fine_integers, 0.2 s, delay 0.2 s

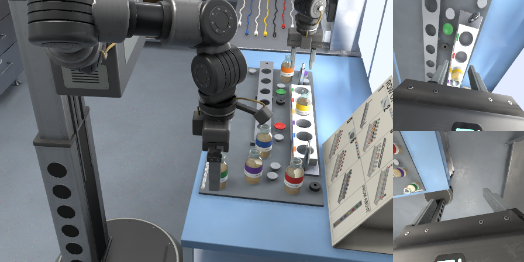R 395 -486 319, 0 0 -100, 0 -100 0, 110. L 639 247 169, 0 0 -100, 100 -5 0, 48. Base. Camera 426 -1216 915, -8 81 -58, 100 9 0
39478,-48595,31922,-31415,-1,8,11000,63880,24661,16922,22705,21637,-3,4804,0,0,0

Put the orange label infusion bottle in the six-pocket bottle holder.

39452,-48664,31899,-31416,0,1,11000,62587,34122,17281,22714,21665,-10,4804,0,0,-2
